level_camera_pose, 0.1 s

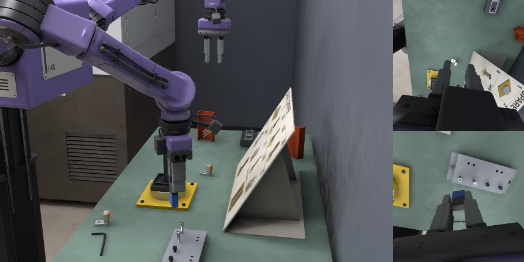R -43 452 999, 1 100 0, 27 0 -96, 23. L 55 261 1530, -1 100 0, 99 1 -16, 28. Base. Camera 593, 0 31 95, 100 0 0
R489613500501600500527500404023 L514565632499600500599501484028 B500500500

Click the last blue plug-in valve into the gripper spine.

R483610505500600500559500419000
